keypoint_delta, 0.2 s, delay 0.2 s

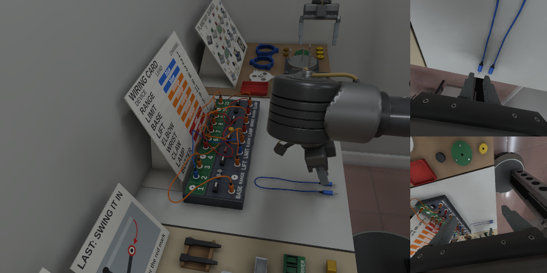R 352 495 1102, -10 91 -41, 97 0 -23, 100. L 268 665 626, 32 94 -8, 23 0 97, 22. Base. Camera 739, -5 63 78, 100 8 0

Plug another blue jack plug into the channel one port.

R500500500 L506507503520491495520491495 B500500500
